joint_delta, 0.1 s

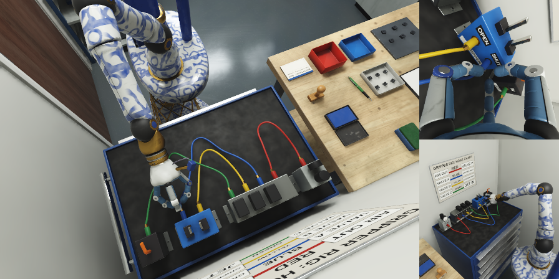R joints 58 29 48 108 14 -3 21, 677 -150 79, 84 -1 -54, 27 -86 43, 21, tips 0 -19 133, 16 9 133, -16 9 133. Torso joints 490. Base. Camera 767 -82 786, -33 13 -94, 40 92 -1

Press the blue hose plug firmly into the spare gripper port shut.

R498508502503497486498501t500500500i500500500m500500500 B500500500
